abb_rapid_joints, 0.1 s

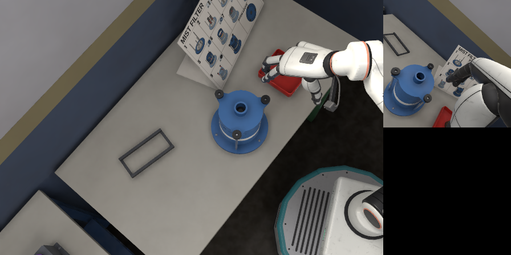R joints 41 -18 97 -6 80 -50, 438 -224 1183, 0 0 -100, 97 -26 0, 136, tips 21 -16 175, 34 147 178, 9 149 178, -14 57 93, -30 55 84. Torso joints 390. Camera 474 298 2308, 18 -27 -95, -95 -29 -9
MoveAbsJ [40.8,-18.2,97.4,-6.2,79.9,-50.4], vmax, fine, tool0;
g_MoveTo 136.3;
Set_thumb [21.1,-16.1,174.8];
Set_index [33.5,147.1,177.6];
Set_middle [8.8,148.9,178.0];
Set_ring [-13.7,57.4,93.4];
Set_little [-29.8,55.1,84.4];
Set_torso [390.3];

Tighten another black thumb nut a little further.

Stop;
